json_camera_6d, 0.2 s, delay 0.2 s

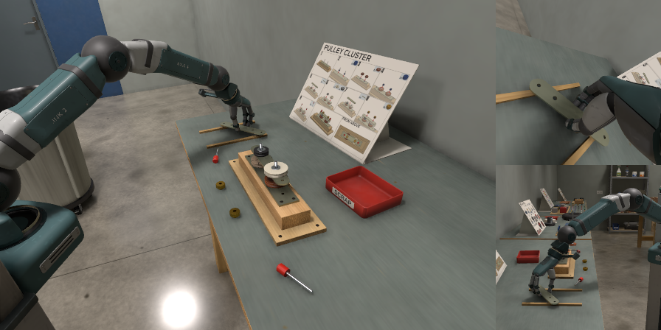R -22 -142 1176, 6 86 51, 63 -43 65, 29, tips 15 24 124, 21 67 126, 4 68 125. Base. Camera 505, -7 -86 -51
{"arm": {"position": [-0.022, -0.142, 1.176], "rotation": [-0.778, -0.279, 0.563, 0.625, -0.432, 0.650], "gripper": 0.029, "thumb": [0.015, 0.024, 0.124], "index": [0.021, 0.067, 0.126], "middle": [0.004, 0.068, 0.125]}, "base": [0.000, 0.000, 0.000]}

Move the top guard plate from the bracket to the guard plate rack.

{"arm": {"position": [-0.021, -0.141, 1.177], "rotation": [-0.777, -0.278, 0.565, 0.626, -0.433, 0.648], "gripper": 0.014, "thumb": [0.017, 0.045, 0.118], "index": [0.020, 0.053, 0.122], "middle": [0.004, 0.062, 0.123]}, "base": [0.000, 0.000, 0.000]}
